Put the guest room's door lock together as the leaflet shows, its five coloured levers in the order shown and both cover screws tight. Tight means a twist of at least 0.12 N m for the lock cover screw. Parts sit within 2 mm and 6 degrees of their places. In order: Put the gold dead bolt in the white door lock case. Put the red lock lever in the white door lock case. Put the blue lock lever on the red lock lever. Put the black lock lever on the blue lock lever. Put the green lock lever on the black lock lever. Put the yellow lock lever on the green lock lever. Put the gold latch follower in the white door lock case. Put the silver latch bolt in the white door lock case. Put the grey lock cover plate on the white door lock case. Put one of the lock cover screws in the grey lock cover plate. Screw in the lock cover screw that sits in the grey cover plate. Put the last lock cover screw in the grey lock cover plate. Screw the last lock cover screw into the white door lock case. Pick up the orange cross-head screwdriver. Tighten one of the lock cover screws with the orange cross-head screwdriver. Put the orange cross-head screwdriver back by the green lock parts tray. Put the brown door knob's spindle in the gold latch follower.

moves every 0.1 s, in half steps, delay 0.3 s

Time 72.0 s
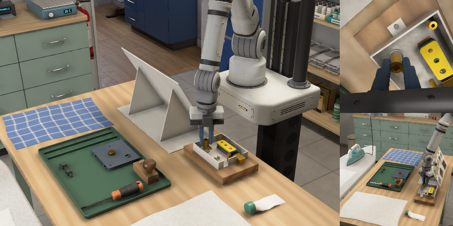C529 R528716599500600500600500504019e548575638

R500508500
R500510500
hold
R500502500
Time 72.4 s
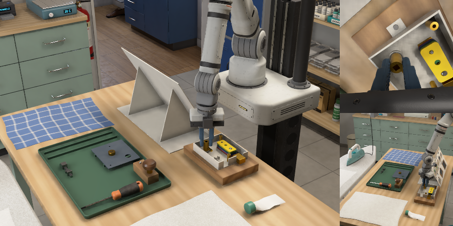C529 R528718599500600500600500504019e547576636

R500500500
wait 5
R500500500500500500515
R500500500500500500507
hold
hold
R500492500
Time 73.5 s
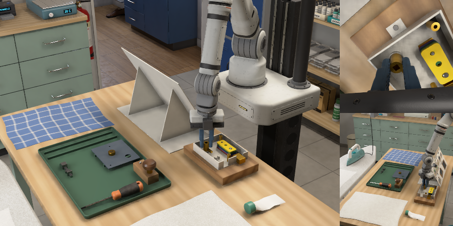C529 R528719599500600501600500504019e547577636

R500474500
R500446500
R501408502
R491378500500498500500
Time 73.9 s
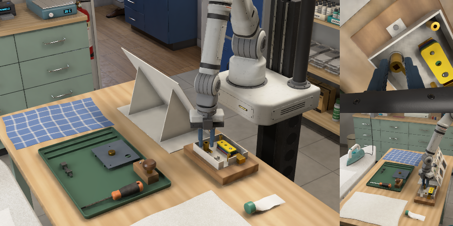C529 R528718599500600500600500504026e547577636

R470366496501494502500
R441376490501490502504
R405404483501488502500
R377434478501488502500
